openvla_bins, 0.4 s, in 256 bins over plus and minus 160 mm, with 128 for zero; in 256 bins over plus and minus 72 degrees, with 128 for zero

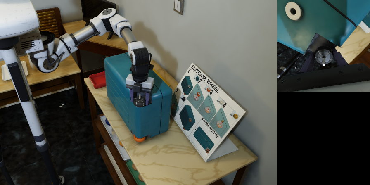R 6 36 1160, 0 79 62, 95 19 -24, 57. Base. Camera 1006, 0 -78 -62

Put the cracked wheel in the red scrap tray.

128 121 123 128 128 128 109 128 128 128
